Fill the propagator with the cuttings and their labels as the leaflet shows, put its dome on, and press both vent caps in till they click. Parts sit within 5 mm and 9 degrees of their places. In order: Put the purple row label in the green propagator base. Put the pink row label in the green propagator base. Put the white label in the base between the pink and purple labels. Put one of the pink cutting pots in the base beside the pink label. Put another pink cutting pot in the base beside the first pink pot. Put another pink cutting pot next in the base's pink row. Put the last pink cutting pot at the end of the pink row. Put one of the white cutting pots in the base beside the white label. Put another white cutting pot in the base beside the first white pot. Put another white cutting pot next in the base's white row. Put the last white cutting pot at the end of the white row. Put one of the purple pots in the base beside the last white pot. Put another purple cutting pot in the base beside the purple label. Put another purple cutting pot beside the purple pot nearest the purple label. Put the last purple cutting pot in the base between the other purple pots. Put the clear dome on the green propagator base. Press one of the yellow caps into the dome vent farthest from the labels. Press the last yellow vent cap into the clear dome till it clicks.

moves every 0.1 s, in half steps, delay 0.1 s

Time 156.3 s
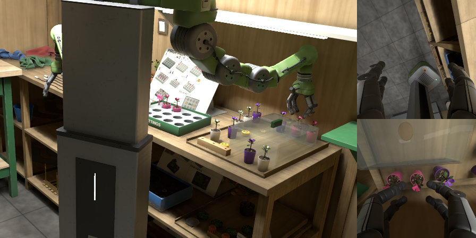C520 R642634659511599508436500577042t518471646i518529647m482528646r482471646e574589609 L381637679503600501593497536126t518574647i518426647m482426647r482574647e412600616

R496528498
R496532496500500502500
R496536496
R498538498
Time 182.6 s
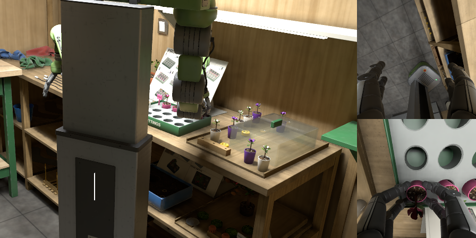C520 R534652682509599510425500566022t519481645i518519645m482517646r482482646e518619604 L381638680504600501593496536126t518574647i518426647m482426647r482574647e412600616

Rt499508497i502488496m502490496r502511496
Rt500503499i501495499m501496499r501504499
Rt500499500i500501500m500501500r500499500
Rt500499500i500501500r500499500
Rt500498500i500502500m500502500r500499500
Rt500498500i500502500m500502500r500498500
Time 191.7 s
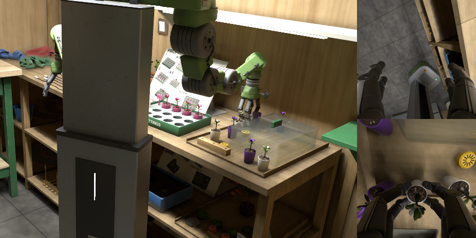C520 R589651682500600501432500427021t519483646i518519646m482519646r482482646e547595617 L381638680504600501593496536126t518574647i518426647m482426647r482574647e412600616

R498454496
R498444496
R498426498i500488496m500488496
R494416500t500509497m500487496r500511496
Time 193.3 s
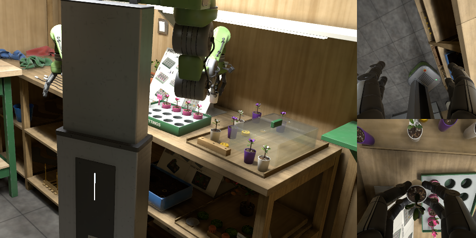C520 R546627690500600500433501426020t519483646i518519646m482519646r482482646e528588617 L381637680503600501593497536126t518574647i518426647m482426647r482574647e412600616

R408502511500498502500e462506506
R408500513
R410500515
R410498515
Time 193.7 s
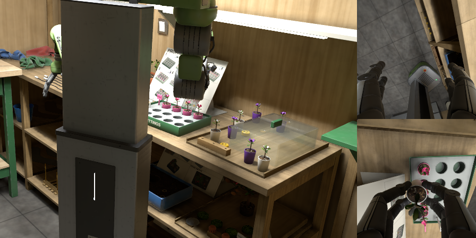C520 R527628693500600500434500425020t519483646i518519646m482519646r482482646e520588618 L381638680504600501593496536126t518574647i518426647m482426647r482574647e412600616

R412498513
R412500511
R414496511500498502500
R416496511
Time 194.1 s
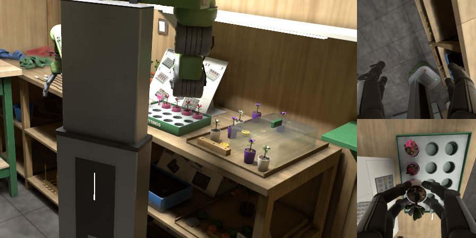C520 R508628696500600500434500425020t519483646i518519646m482519646r482482646e512588621 L380638680504600501593496536126t518574647i518426647m482426647r482574647e412600616

R414498513
R416506515
R426526513
R444548507502500500500
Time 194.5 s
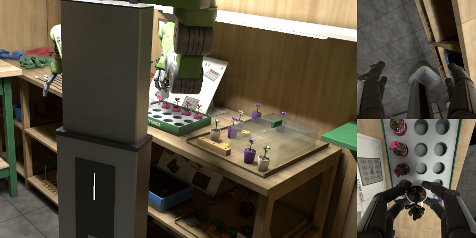C520 R491629699500600499434499425020t519483646i518519646m482519646r482482646e505588625 L380638680504600501593496536126t518574647i518426647m482426647r482574647e412600616

R466560502
R486558498
R498546496
R500534496
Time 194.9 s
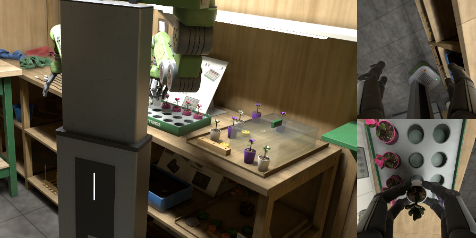C520 R484640700500600500434500425019t519483646i518519646m482519646r482483646e501594626 L380638680504600501593496536126t518574647i518426647m482426647r482574647e412600616

R500518496
hold
hold
R502498498
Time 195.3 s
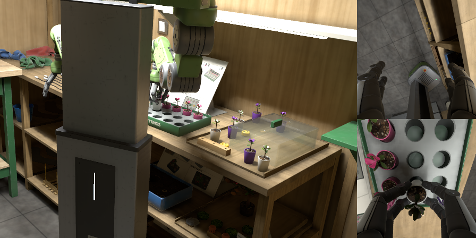C520 R484644700500600500434500425019t519483646i518519646m482519646r482483646e501597625 L380638680504600501593496536126t518574647i518426647m482426647r482574647e412600616

hold
R504500496
R504502496
R504506496
R504508496
R504510498
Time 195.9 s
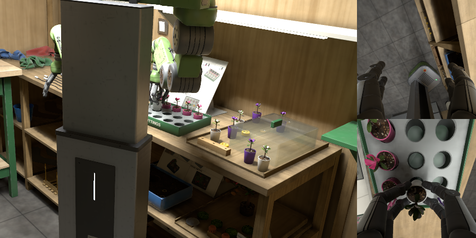C520 R484645700500600500434500425019t519483646i518519646m482519646r482483646e501597625 L380638680504600501593496536126t518574647i518426647m482426647r482574647e412600616

R502510498
R502510498
R502510496
R502510496
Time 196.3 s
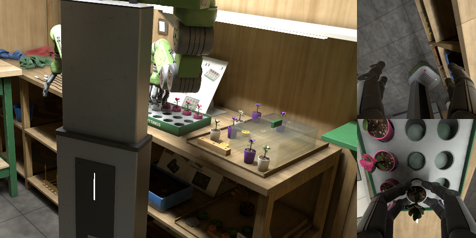C520 R485647700500600500434500425019t519483646i518519646m482519646r482483646e501598625 L380638680504600501593496536126t518574647i518426647m482426647r482574647e412600616

R502510496
R500510498
R500510498
R500510496
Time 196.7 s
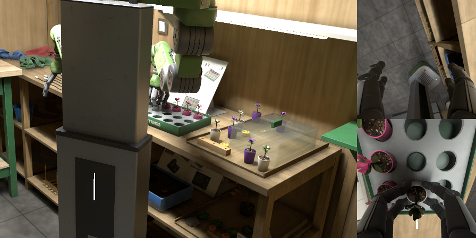C520 R485650700500600500434500425019t519483646i518519646m482519646r482483646e501600624 L380638680504600501593496536126t518574647i518426647m482426647r482574647e412600616

R502508496
R502508498
R502508498
R500506498
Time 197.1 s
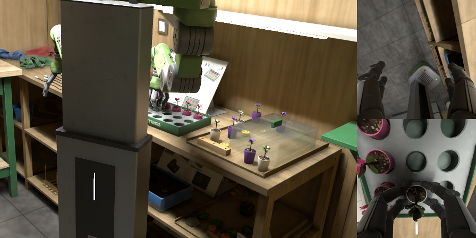C520 R485652700500600500434500425019t519483646i518518646m482519646r482483646e501601624 L380638680504600501593496536126t518574647i518426647m482426647r482574647e412600616

R502498498
R502498496
hold
hold
hold
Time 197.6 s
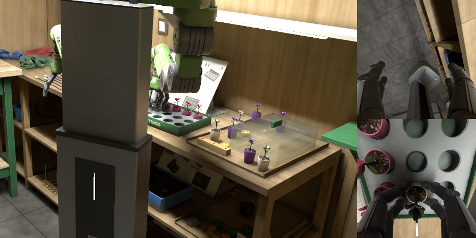C520 R485652700500600500434500425019t519483646i518519646m482518646r482483646e501601624 L380638680504600501593496536126t518574647i518426647m482426647r482574647e412600616

hold
Rt500510496i499486495m499486495r499513495
Rt500505498i500493498m500493498r500506498
Rt499500500i500500501m500500501r500500501
Rt500499500i500501500m500501500r500499500
Rt500498500i500501500m500502500r500499500
Ri500502499m500502499r500498499
Rt500497500i500503500m500503500r500497500
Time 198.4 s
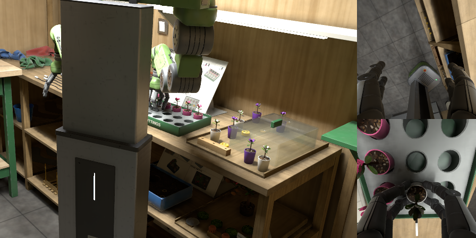C520 R485652700500600500434500425024t519481646i518520646m482521646r482480646e501601624 L380638680504600501593496536126t518574647i518426647m482426647r482574647e412600616

Rt499492500i500507500m500507500r500493500
Rt499491500r500493500
Rt499495500i500503500m500506500r500496500
Rt500499500
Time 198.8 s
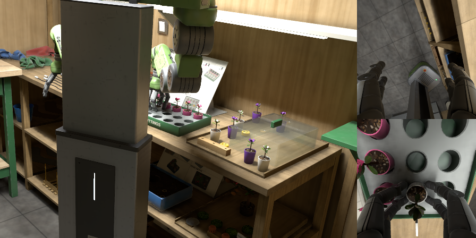C520 R485652700500600500434500425038t518473646i518526646m482527646r482474646e501601624 L380638680504600501593496536126t518574647i518426647m482426647r482574647e412600616

Rt500501500m500501500
hold
hold
Rm500499500
hold
hold
R502500498
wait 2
R502486498i500500501m500500501
R502472498
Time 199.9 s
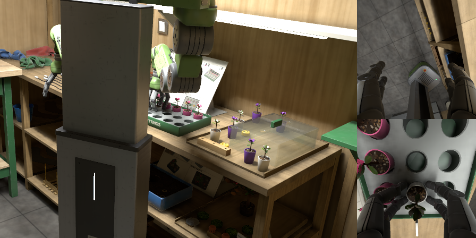C520 R485652700500600500434500425037t518473646i518527646m482528646r482474646e501601624 L380638680504600501593496536126t518574647i518426647m482426647r482574647e412600616

R502454498m500499500
R502440496m500498500
R504422494
R512416490m500499500
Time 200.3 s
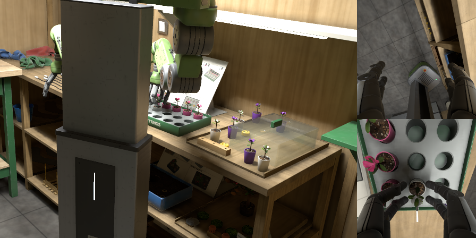C520 R485644700500600500434500425038t518473646i518527647m482527647r482474646e501597624 L380638680504600501593496536126t518574647i518426647m482426647r482574647e412600616

R542440480
R572472469i500501500m500501500r500499501
R590496465
R596498465500502500500t500499500
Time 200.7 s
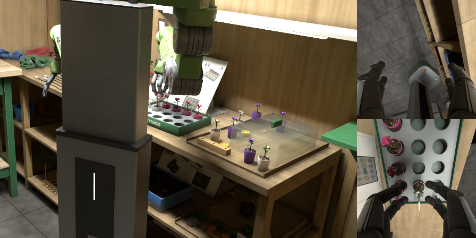C520 R492632696500600501434500425038t518473646i518527647m482527647r482473646e505593622 L380638680504600501593496536126t518574647i518426647m482426647r482574647e412600616

R596500465m500501500
R592498465i500501500m500501500r500499500
R590498465
R586496463t500499501m500501500
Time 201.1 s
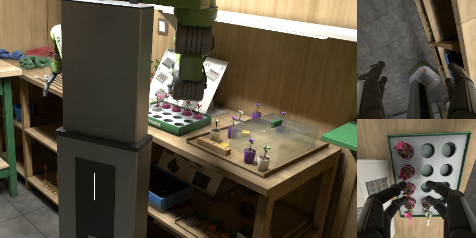C520 R512632690499600501434500425039t518472646i518528647m482528647r482472647e513594615 L381638680504600501593496536126t518574647i518426647m482426647r482574647e412600616

R586498463498502498500
R586498463t500499500
R586500463498502500500
R588500463
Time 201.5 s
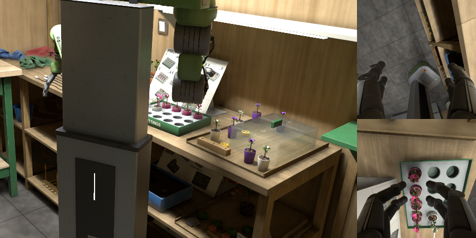C520 R529632683500600501433501426041t518471647i518528647m482528647r482472647e520594609 L380638680504600501593496536126t518574647i518426647m482426647r482574647e412600616

R588498463
R590496463
R590498463500502498500
R590500465
